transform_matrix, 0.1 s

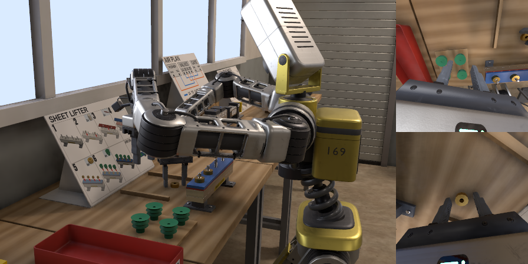R 429 -115 15, 0 0 -100, 84 55 0, 51. L 429 149 180, 0 0 -100, -41 -91 0, 43. Base. Camera -4 1193 526, 25 -94 -24, -96 -27 2
right matrix: -0.545 0.838 0.004 0.429 0.838 0.545 0.000 -0.115 -0.002 0.004 -1.000 0.015; gripper: 0.051
left matrix: 0.914 -0.406 0.000 0.429 -0.406 -0.914 0.000 0.149 0.000 0.000 -1.000 0.180; gripper: 0.043
base: 0.000 0.000 0.000

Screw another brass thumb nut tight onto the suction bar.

right matrix: -0.545 0.838 0.004 0.429 0.838 0.545 0.001 -0.115 -0.002 0.004 -1.000 0.015; gripper: 0.016
left matrix: 0.914 -0.406 0.000 0.429 -0.406 -0.914 0.000 0.149 -0.001 0.000 -1.000 0.180
